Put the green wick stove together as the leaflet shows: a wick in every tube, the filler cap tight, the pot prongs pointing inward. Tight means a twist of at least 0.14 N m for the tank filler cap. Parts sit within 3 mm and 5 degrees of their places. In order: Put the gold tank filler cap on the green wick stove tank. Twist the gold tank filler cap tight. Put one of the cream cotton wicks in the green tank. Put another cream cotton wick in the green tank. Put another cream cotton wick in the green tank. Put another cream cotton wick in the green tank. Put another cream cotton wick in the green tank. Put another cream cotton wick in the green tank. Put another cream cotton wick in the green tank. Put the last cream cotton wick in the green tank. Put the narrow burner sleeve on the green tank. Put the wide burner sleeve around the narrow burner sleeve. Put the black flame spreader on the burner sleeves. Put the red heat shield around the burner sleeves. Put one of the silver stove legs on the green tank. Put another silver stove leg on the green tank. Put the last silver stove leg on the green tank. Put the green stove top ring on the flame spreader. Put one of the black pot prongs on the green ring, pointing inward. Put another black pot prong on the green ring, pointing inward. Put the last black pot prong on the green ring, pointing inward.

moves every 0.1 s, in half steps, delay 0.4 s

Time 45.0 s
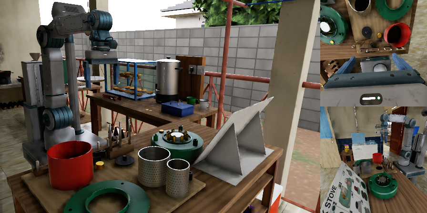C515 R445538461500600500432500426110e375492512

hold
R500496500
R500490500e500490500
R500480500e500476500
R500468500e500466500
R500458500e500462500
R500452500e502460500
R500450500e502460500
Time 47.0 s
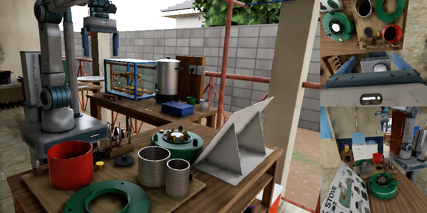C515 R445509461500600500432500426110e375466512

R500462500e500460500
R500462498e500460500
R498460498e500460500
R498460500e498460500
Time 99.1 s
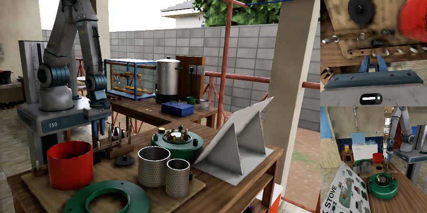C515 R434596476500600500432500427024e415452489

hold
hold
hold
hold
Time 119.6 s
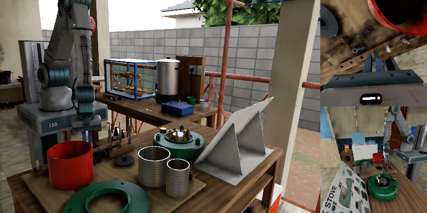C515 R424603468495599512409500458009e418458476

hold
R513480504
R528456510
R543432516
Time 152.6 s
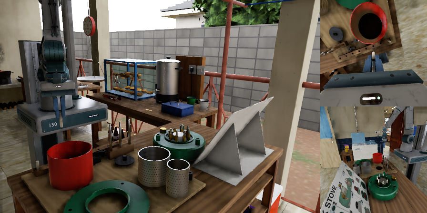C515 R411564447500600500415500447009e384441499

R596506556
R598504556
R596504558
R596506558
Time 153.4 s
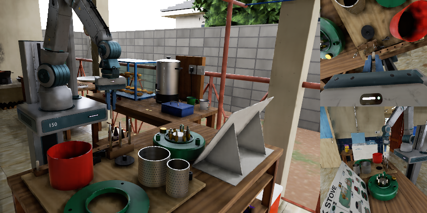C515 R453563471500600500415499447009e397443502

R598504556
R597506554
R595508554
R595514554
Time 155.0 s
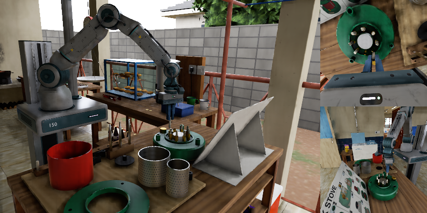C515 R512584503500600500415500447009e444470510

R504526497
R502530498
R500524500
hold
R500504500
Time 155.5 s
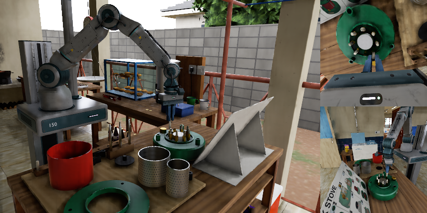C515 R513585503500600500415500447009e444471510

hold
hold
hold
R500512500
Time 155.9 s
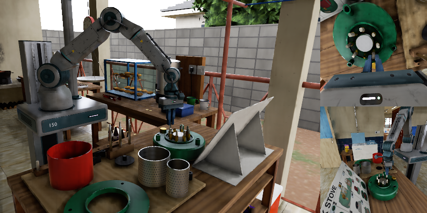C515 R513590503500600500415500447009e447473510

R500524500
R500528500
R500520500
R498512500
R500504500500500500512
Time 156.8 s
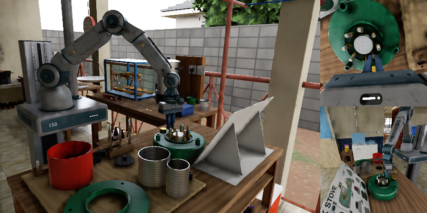C515 R513595503500600500415500447009e449476510

hold
R498480500
R493458497500498500500
R473440484500494500500
R448432467500490500500
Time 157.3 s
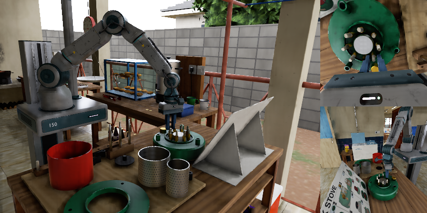C515 R513595503500600500415500447021e449476510

R429428456500488500500
R420432454500486500503
R413448451500486502500
R409464445500486502500
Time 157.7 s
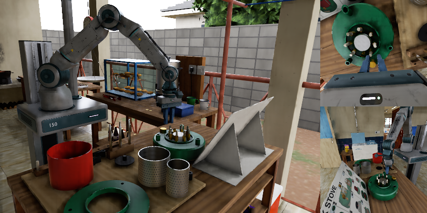C515 R509586501500600500417500445021e445471509

R406482440500486502500
R404494440500486500500
R404502440500486500500
R404506442500486502500
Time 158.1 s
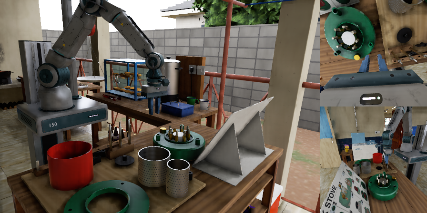C515 R491573491500600500423500436024e428457504

R402506442500488502500
R402504442500488500500
R402504440500486500500
R402506440500486502500
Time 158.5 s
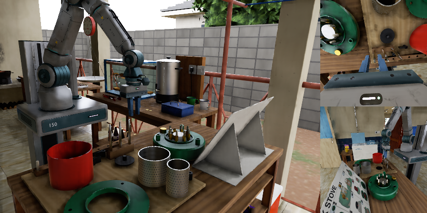C515 R470572478501600500430501429024e415450499

R404508440498486502500
R404508440498486500500
R402506442500486500500
R402508444500486502500
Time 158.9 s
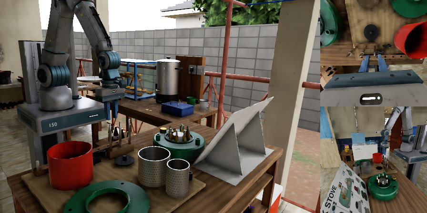C515 R449573466501600501438501422024e403446495

R404516444498486502500
R406526444498486500500
R410538443500486500500
R415550446500486502500
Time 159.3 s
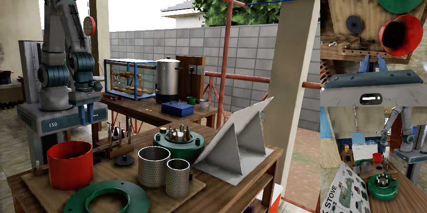C515 R427574453501600501446501416024e395444492

R422562451500486502500
R429570456498486500500
R438568463498490500500
R451556469500492500500
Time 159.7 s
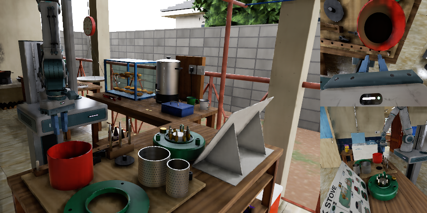C515 R407581441501600501455501410024e391445483

R473536484
R491520495498498500500
hold
hold
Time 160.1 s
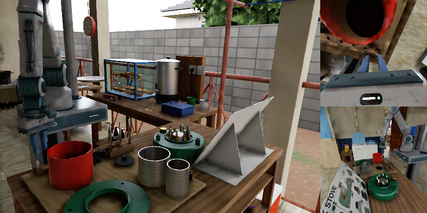C515 R392596433500600501464501407024e387453464

R500500500
hold
hold
hold
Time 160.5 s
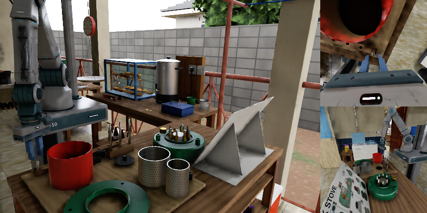C515 R390600431500600500465500406024e385457458

R502512500
R502526502
R502538500
R502542500
R500528500
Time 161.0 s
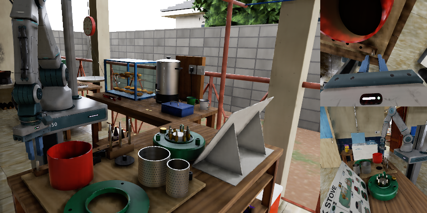C515 R390600431500600500465500406024e386457458

hold
hold
R500498500500500500484
hold
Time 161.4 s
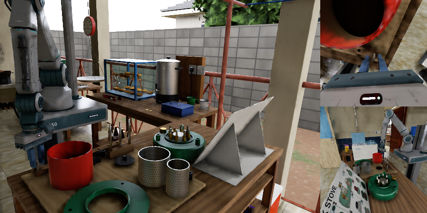C515 R391608431500600500465500406024e387463451

R500500500
hold
R500496500
R500476500
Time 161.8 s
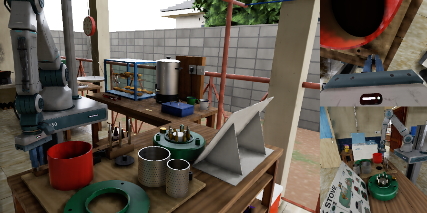C515 R391608431500600500465500406009e387464450

R500456500
R500448500
R500454500
R500474500
hold
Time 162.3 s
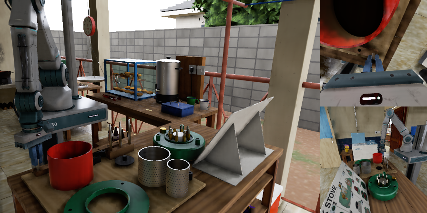C515 R391605431500600500465500406009e387462452

R500500500
hold
R502496502
R509478507
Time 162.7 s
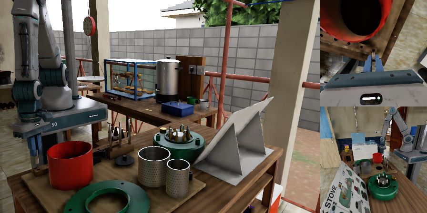C515 R391597431500600500465500406009e385455461

R518456513e512472551
R529428520
R538412524
R547408529
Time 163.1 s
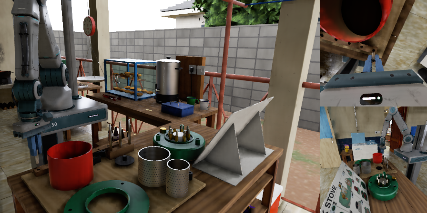C515 R391596431500600500465500406009e385455461

R556412536
R567424542
R574440549
R585462554
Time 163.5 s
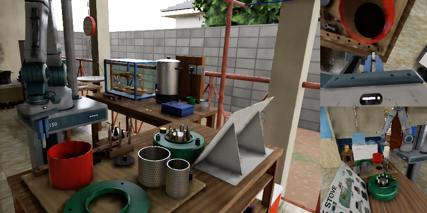C515 R398580436500600500465500406009e387447477

R592480557
R594494558
R594502560
R594506560
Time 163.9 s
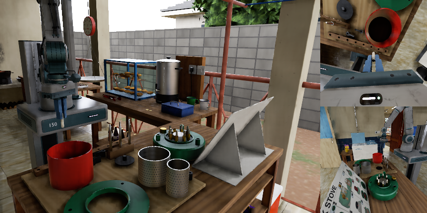C515 R413565445500600500465500406009e383441496

R596506560
R596504560
R596504558
R596506558
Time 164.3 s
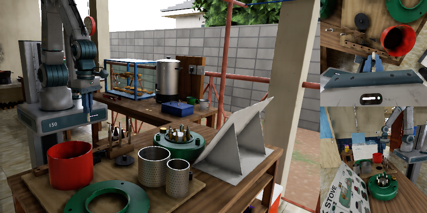C515 R434564458500600500465500406009e387441499

R594506560
R594504560
R594504560
R594506558
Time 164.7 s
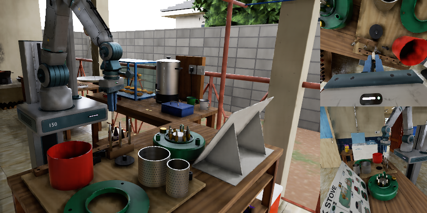C515 R455565471500600500465500406009e397443497

R594506558
R594506560
R594508560
R592510559
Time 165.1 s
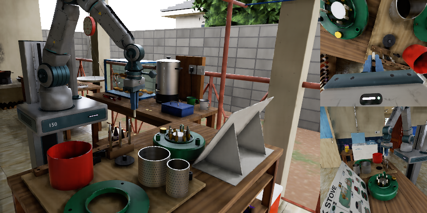C515 R475566484500600500465500406009e410448496

R592516557
R587530555
R579546551
R560562537
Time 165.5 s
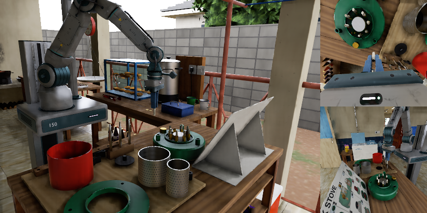C515 R496567496500600500465500406009e424455498

R540570522
R518554509
R505530503
R500512498
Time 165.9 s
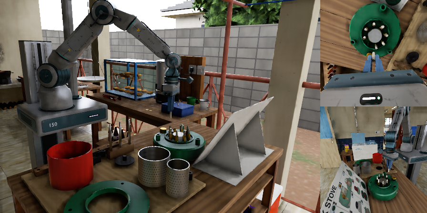C515 R514575508500600500465500406009e440466502

R498504498
hold
hold
hold
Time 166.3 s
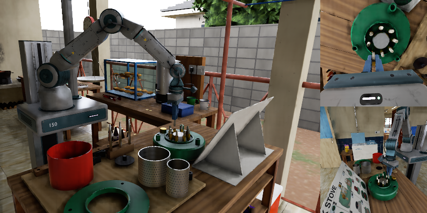C515 R518585510500600500465500406009e447475504

hold
R502512500
R502522500
R502526500
R500522500
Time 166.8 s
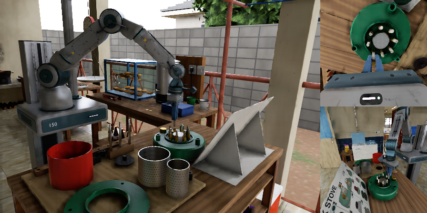C515 R518585510500600500465500406009e447475504

R498512500
hold
hold
hold
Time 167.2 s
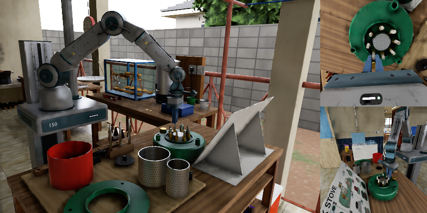C515 R518590510500600500465500406009e449477504

hold
R500514500
R500526500
R500528500
R500522500
R500512500
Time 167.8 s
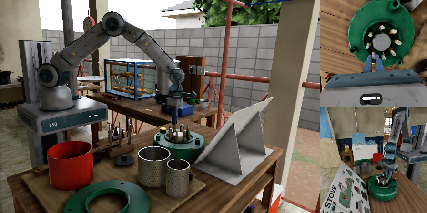C515 R518591510500600500465500406009e450477504

R500504500500500500512
hold
hold
hold
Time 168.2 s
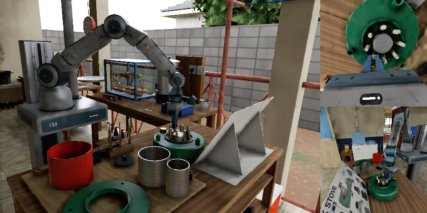C515 R518596510500600500465500406009e452480504

hold
hold
R500474500
R501452494
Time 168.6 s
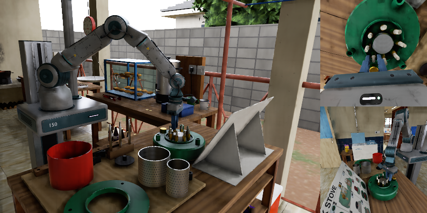C515 R518597510500600500465500406021e452481504

R500452460
R498466421
R501480399
R500488397500500500540
R500494397500500500540
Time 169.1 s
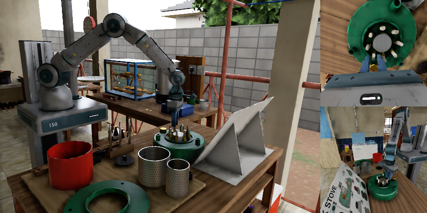C515 R518592509500600500465500406021e450478504

R500496395500500500540
R500496395500500500535
R500496397
R498496397
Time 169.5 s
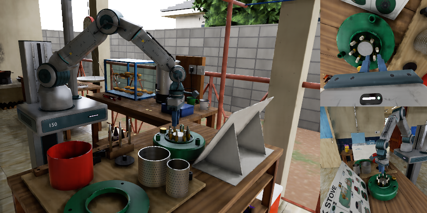C515 R518586490500600500465500406026e447476494

R498494397
R498494397
R498494397
R498496395
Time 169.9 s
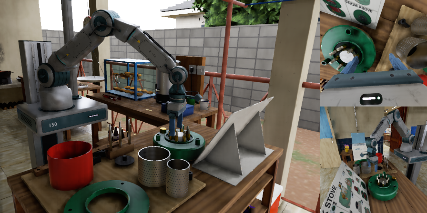C515 R518585468500600500465501406092e445479483

R500496395
R500498397
R501502399
R501512413
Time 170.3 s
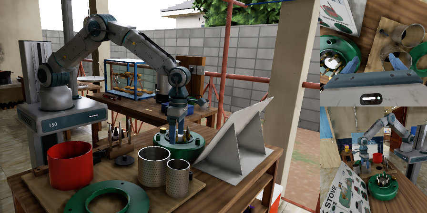C515 R517584445500600500465501406092e444485472

R500522435
R501522465
R500516488
hold
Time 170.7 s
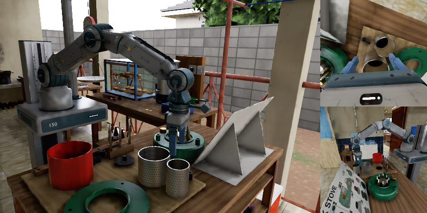C515 R517584422500600501465501406092e444495462

hold
hold
hold
hold
